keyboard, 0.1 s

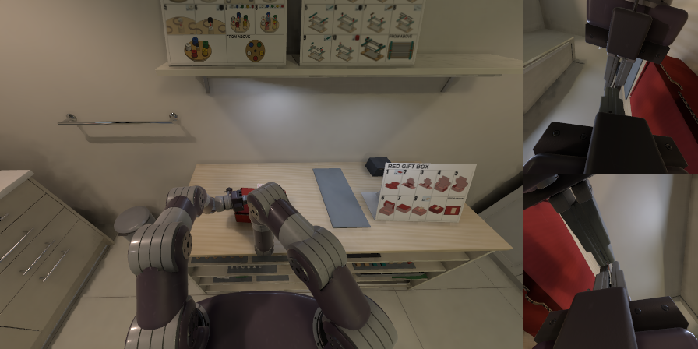R 26 634 505, 7 -2 100, 17 -98 -3, 8. L -13 630 503, 98 -1 19, 1 100 0, 0. Base. Camera 796, 0 69 72, 100 0 0

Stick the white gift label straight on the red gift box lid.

R> x8
